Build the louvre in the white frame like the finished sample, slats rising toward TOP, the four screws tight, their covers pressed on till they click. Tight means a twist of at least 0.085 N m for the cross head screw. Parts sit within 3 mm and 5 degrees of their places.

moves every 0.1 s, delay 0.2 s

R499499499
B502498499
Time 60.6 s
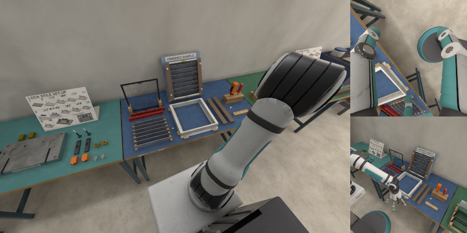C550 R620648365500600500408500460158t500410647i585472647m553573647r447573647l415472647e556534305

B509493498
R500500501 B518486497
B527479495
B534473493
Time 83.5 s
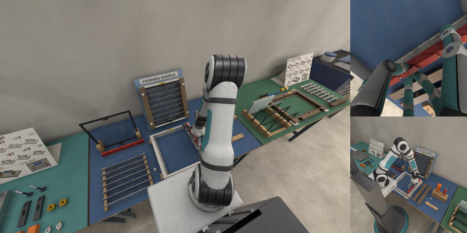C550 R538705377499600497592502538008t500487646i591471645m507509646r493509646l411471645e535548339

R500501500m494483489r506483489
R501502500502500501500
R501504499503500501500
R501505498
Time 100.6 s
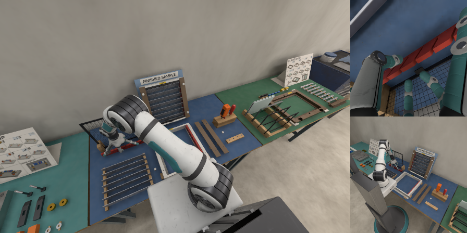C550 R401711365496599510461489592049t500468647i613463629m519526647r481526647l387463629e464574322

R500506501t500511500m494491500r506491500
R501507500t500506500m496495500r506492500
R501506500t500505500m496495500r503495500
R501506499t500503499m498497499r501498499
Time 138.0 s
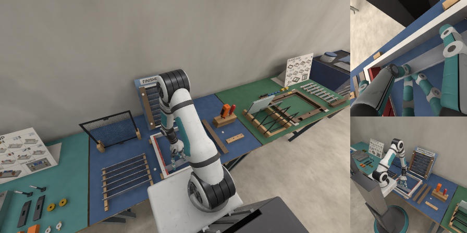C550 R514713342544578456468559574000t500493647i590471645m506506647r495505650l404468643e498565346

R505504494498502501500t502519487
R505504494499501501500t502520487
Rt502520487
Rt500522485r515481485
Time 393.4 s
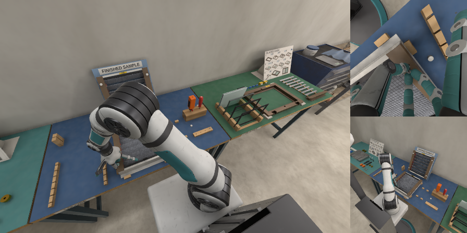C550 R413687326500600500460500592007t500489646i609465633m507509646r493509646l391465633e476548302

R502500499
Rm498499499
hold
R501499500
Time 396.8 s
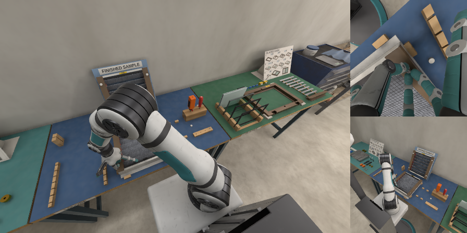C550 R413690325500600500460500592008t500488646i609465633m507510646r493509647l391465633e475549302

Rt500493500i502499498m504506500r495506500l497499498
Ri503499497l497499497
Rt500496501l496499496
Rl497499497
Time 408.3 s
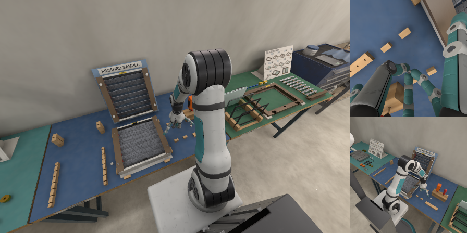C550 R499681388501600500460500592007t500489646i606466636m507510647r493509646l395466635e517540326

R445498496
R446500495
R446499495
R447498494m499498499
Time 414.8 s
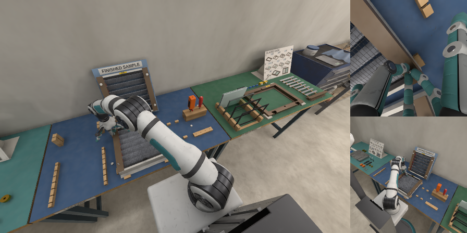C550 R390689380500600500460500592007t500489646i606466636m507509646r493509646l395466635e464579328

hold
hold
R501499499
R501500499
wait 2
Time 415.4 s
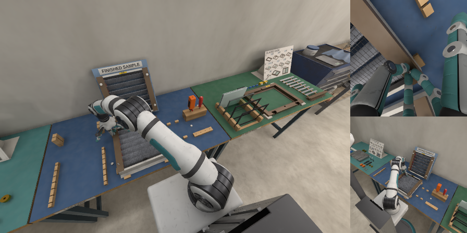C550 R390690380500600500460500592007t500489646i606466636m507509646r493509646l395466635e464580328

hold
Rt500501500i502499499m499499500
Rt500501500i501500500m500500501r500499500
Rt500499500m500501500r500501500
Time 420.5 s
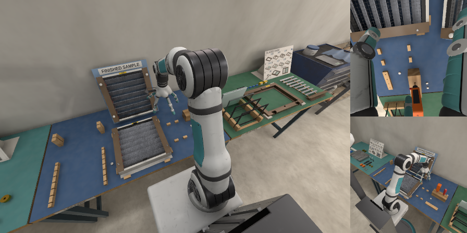C550 R483644408499600500564501577158t500410647i612464631m553573647r447573646l389464631e514538322

R540493516501512500500
R538496516501511500500
R537496516500510499500
R537497516500509499500
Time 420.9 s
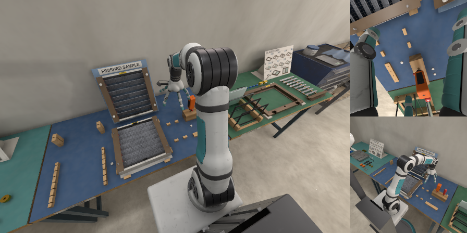C550 R501640416499600500578500562158t500410647i612464630m553573647r447573647l389464631e520538323

R537497517500509500500
R536497517500510500500
R536498517500510500500
R532498514501508499500
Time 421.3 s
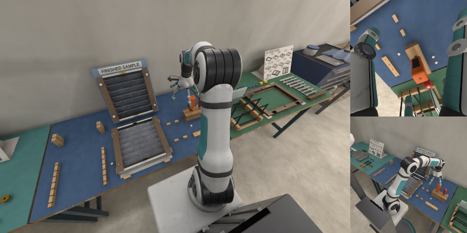C550 R517639423499600500586501551158t500410647i612464630m553573647r447573647l389464631e525540328

R525498511501506499500
R515498506500504500500
R507499502500502500500
hold
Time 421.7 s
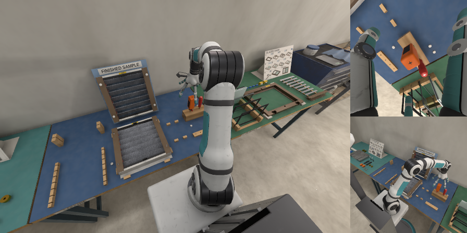C550 R529639429500600500591500541158t500410647i612464630m553573647r447573647l389464631e529543332

hold
hold
hold
hold
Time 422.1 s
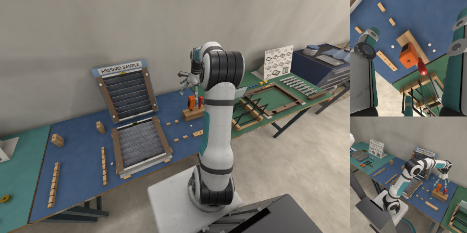C550 R529639430500600500592500540158t500410647i612464630m553573647r447573647l389464631e530543333

R499499499
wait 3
Ri501500499l499500499
Ri494502505l506502505
Ri484505511l515505511
Ri478507514l522507514
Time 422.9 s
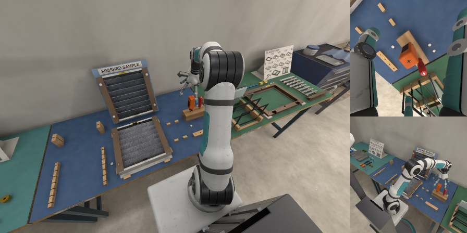C550 R529639430500600500592500540158t500410647i611464631m553573647r447573647l389464631e530543333

Ri483505510l517506510
Ri491503504l510503504
Ri498501500l503501500
Ri501500498l499499498
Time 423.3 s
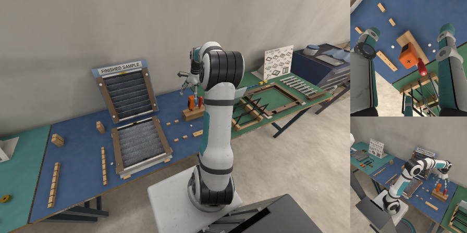C550 R529639430500600500592500540158t500410647i588472647m553573647r447573647l412471647e530543333

Ri503499497l497499497
R500502499t500503500i501499496m498497500r502497500l499500496
R500505499t500507500i497501497m496495500r504494500l503501497
R500509499t500510500i493502498m495492500r506492500l506502498
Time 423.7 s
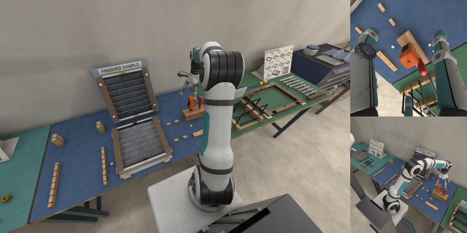C550 R529639430500600500592500540158t500410647i582474650m553573647r447573647l418473650e530543333

R500514500t500511500i492503499m494492500r506492500l508502499
R500517500t500509500i491503499m494492499r506492500l509503499
R500517499t500507499i491503499m494492499r507491499l509503499
R500516499t500505500i490503500m494492500r507491500l509503500
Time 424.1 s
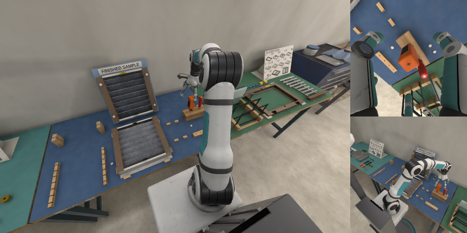C550 R529643430500600500592500540144t500420647i576475647m547564647r453564647l424475647e529544334

R501515499t500505500i490503500m494491500r507491500l510503500
R501516500t500506500i489503500m493491500r506491500l511504500
R501517500t500508500i489503500m493491500r507491500l510504500
R501517499t500508500i489504500m493491500r507491500l510503500
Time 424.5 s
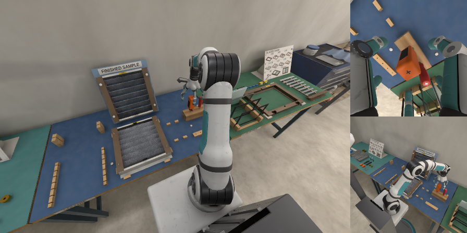C550 R529650430500600500592500540122t500428647i564479647m540555647r461554647l435479647e529546337

R502516498t500508500i489504500m493491500r507490500l510503500
R501516498t500508500i489504500m493490500r507490500l511503500
R500516498t500509500i489504500m493490500r507491500l511504500
R500515499t500509500i495502500m497496500r503496500l506502500
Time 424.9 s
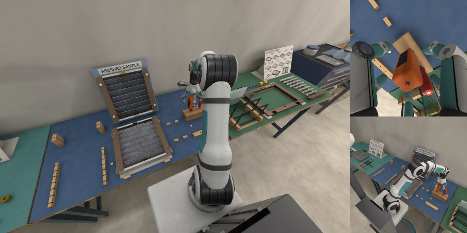C550 R529658430500600500592500540098t500438647i552483647m532544647r468544647l447483647e530549339

R500514499t500510500i495502500m497496500r503496500l505502500
R500513499t500510500l504501500
R500511499t500502500i495501499m497496499r503496499l505502499
R500509499t500511497i483505495m490485495r510486495l518506495
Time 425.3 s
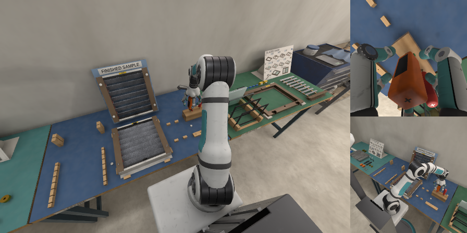C550 R529665430500600500592500540078t500449647i543486647m526537647r474536647l456486647e530551342

R500508499t500502500i499500500m500499500r499500500l501500500
R500507499t500505499i497501499m498497499r502497499l504501499
R500505499t500499501i508497502m505507502r495507502l492497502
R500502499
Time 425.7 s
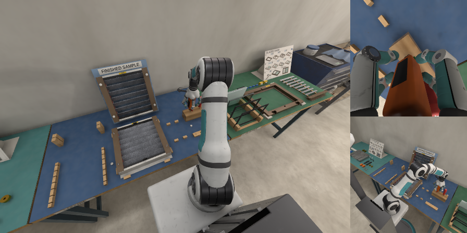C550 R529669430500600500592500540057t500458645i532490644m520527644r480528644l468490645e529553343

hold
hold
hold
R500500498t500503500i497501500m498498500r502498500l503501500
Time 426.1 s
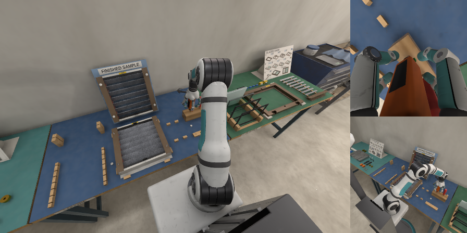C550 R529671430500600500592500540068t500457646i540487646m525534646r475534646l461487646e529553344

Rt500504500i496502500m497497500r502497500l504502500
R500499498t500504500l504502500
Rt500504500i496502500m498496500r502497500l504502500
Rt500504500i496501500m498496500r502497500l505501500
Rt500504500i496501500m498496500r502497500
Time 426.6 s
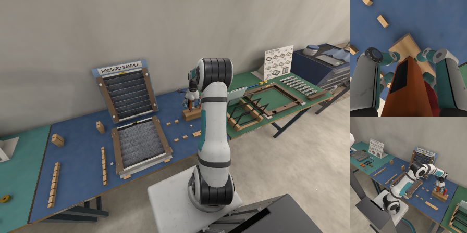C550 R529671430500600500592500540062t500461646i537488646m523532646r477532646l463488646e529553344

Rt500504500i496501500m497497500r502497500l505501500
Rt500504500i496501500m497497500r502497500l504501500
Rt500504500i496501500m500501500r502497500l504502500
Rt500504500i496501500r502497500l504502500
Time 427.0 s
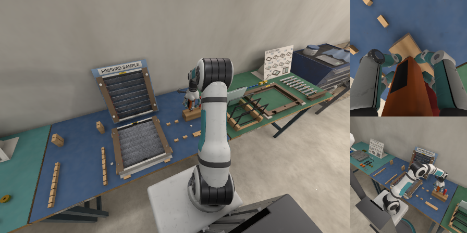C550 R529671430500600500592500540054t500466646i533489646m521528646r479529646l468489646e529553344

Rt500504500i496501500r500501500l504502500
Rt500504500i496501500l505501500
Rt500504500i501500500r499501500l502500500
Rt500504500i501500500l500499500
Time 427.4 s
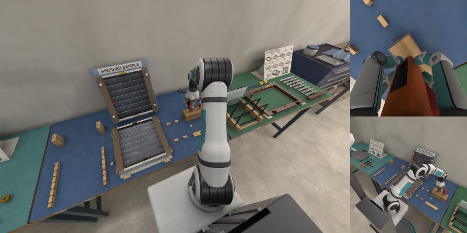C550 R529671430500600500592500540050t500470646i529491647m521529647r480527647l472491647e529553344

Rt500504498i491503496m495493497r504493497l509502496
R501498499t500513493i476507489m487481491r513481491l523507488
R501496499t500522487i466510480m480472482r520472482l534511478
R501493499t500524486i466511478m480471481r520471480l535511476
R501491499m482473482r519472481
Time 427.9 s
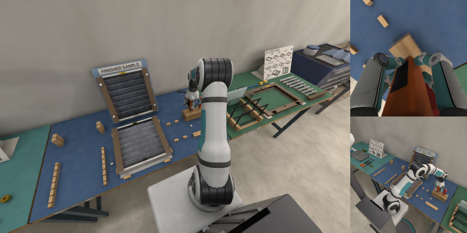C550 R529671430500600500592500540046t500474646i527492646m519527646r481527646l474492646e529553344

R500490499r517472482
R500488500i466510478l534510477
R500485500
R500483499
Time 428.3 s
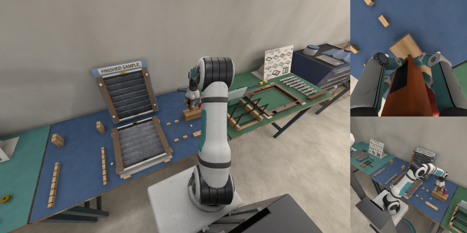C550 R529669429500600500592500540043t500474645i527492646m517526645r483526645l475493646e530552343

R500482498
R500481498
R500481499t500524486m484473483r515472482l535509477
R500481500
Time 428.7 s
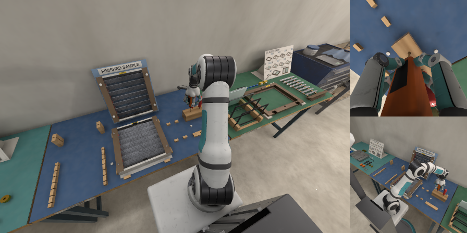C550 R529663429500600500592500540042t500474645i527492646m517526645r483526645l475493646e529550340

R500481500
R500482500
R500485500i466509478m485472483r515471482
R500489499
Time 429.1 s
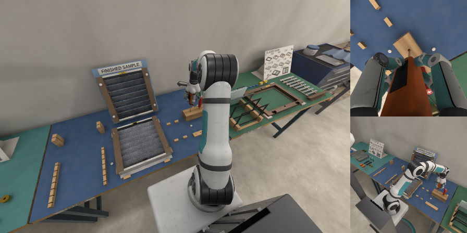C550 R529655430500600500592500540042t500474646i527492646m517526645r483525645l475492646e529547338

R500493499
hold
hold
Ri466509478m486472483r514471482l535509476
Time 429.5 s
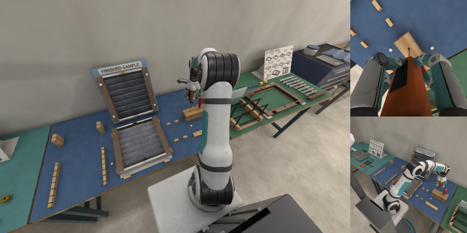C550 R529651430500600500592500540042t500474646i526492646m517526645r483525645l475492646e529546337

R499498498
R492499496
R482499493
R469499490m487472483r513471482
R460498487
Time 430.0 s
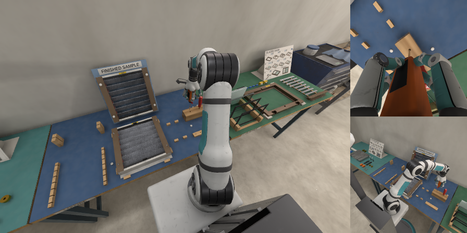C550 R526651429500600500592500540042t500474646i526492646m517526645r483525645l475492646e529546336

R456497486
R456497486499500501500
R456498487
R457499487i466508478m488472484r512471483l535510476
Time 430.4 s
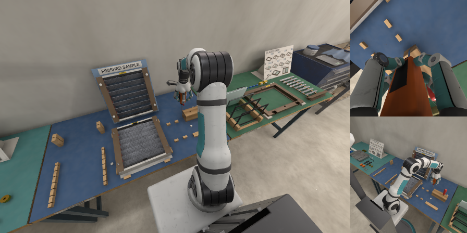C550 R509651424500600500592500540042t500474646i526492646m517526645r483525645l475492646e523544333

R458499486
R458498486
R457498487
R456498487
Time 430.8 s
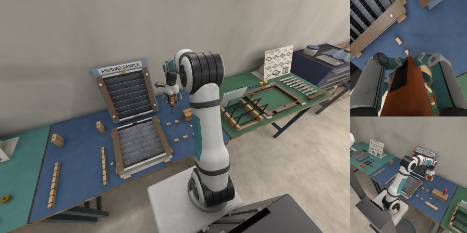C550 R490651419500600499592501540042t500474646i526491646m517526645r483525645l475492646e516543331

R456498486499500501500m489473484r511471483l536510475
R458498486
R466499489
R477499493
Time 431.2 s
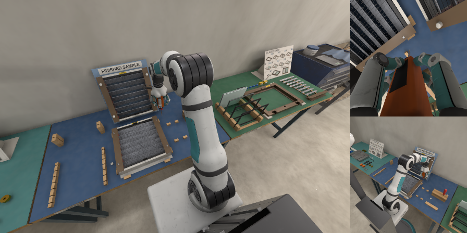C550 R471651413499600498592501540042t500474646i526491646m517525645r483525645l475492646e510544330

R489499497m490473485r510470483
R498498499
hold
hold
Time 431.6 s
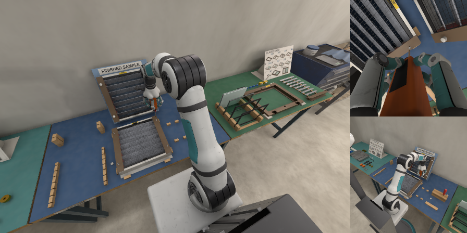C550 R462652411499600498592501540042t500474646i526491646m517525645r483525645l475492646e505545329

Rt500525485m491473486r509471484
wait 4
R503498500
Ri465508478m492473486r508470484
hold
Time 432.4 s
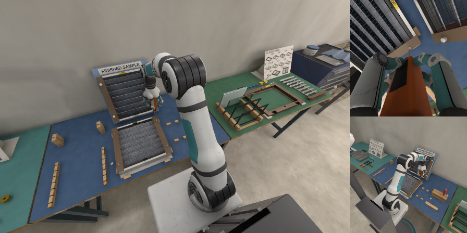C550 R462651411499600498592502540042t500474646i526491646m517525645r483525645l475492646e505545329

hold
R500502499
R500507499
R500510500
R500508500m493473487r507470485l536509475
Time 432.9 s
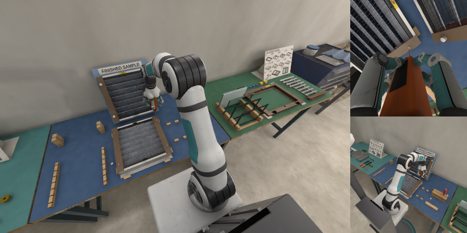C550 R463652411499600498592502540042t500474646i526491646m517525645r483525645l475492646e505545330

R501504500
hold
hold
R501498499
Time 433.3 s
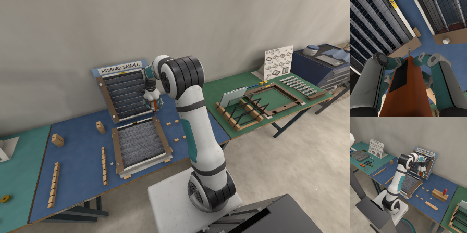C550 R462656411499600498592502540042t500473646i526491646m517525645r483524645l475492646e504547331

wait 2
R501500499m494474488r506470485l535510476
R501501499
R502502499
R502502499
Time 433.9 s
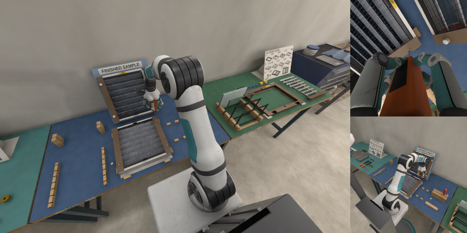C550 R462656411499600498592502540042t500473646i526491646m517525645r482524645l475491646e504547331

hold
Rm495473488r505470485
hold
hold
